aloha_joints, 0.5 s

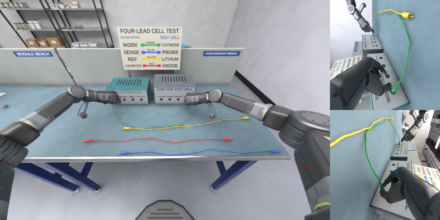R joints 84 38 -94 71 114 -26 -92, 675 -155 50, 70 1 -71, -2 100 0, 2, tips 15 36 123, 16 59 124, 7 45 63, -10 43 56, -22 42 52. L joints 71 51 -66 66 114 -46 -109, 663 318 73, 71 1 -70, -1 100 0, 16, tips 15 -25 124, 15 -68 125, 7 -44 74, -10 -40 66, -22 -39 60. Torso joints 278. Base. Head 0 40. Camera 104 1 522, 73 0 -68, 0 -100 0
[1.235, 0.887, -1.156, 1.151, 1.993, -0.811, -1.907, 0.17, 0.015, -0.025, 0.124, 0.015, -0.068, 0.125, 0.007, -0.044, 0.074, -0.010, -0.040, 0.066, -0.022, -0.039, 0.060, 1.467, 0.668, -1.646, 1.246, 1.986, -0.459, -1.601, 0.02, 0.015, 0.036, 0.123, 0.016, 0.059, 0.124, 0.007, 0.045, 0.063, -0.010, 0.043, 0.056, -0.022, 0.042, 0.052, 0.278, 0.000, 0.000, 0.000, -0.002, 0.699]

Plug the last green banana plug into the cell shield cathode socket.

[1.235, 0.887, -1.156, 1.152, 1.993, -0.811, -1.907, 0.17, 0.015, -0.025, 0.124, 0.015, -0.068, 0.125, 0.006, -0.044, 0.075, -0.010, -0.040, 0.066, -0.021, -0.039, 0.060, 1.458, 0.646, -1.618, 1.198, 2.009, -0.497, -1.639, 0.00, 0.016, 0.040, 0.121, 0.017, 0.054, 0.122, 0.007, 0.045, 0.063, -0.010, 0.043, 0.057, -0.022, 0.042, 0.052, 0.279, 0.000, 0.000, 0.000, -0.001, 0.699]
